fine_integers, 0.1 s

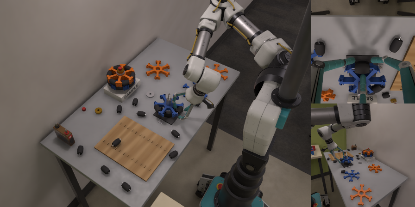R 384 -62 865, 38 -2 -93, 49 85 18, 46, tips 0 -29 200, 25 14 200, -26 15 199. Base. Camera 15 735 1931, 35 -55 -76, -84 -54 0
38409,-6193,86508,7565,26580,1218,4606,0,-2929,19961,2541,1425,19963,-2606,1457,19946,0,0,0

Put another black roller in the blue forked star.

37677,-5416,87402,7689,26618,1119,4913,0,-3229,19961,2741,1625,19963,-2806,1557,19946,0,-1,0
